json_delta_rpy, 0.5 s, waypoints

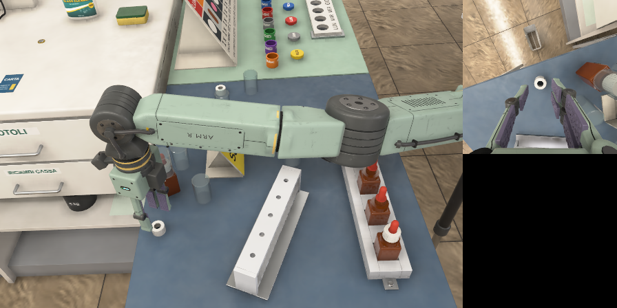R 897 143 64, 0 0 -100, -34 -94 0, 42. Base. Camera 697 639 715, 5 -70 -71, -100 1 -8

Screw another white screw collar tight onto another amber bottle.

{"arm": {"position": {"x": -1.8, "y": -2.4, "z": -40.6}, "rotation": {"roll": 0.0, "pitch": 0.0, "yaw": -0.2}}}
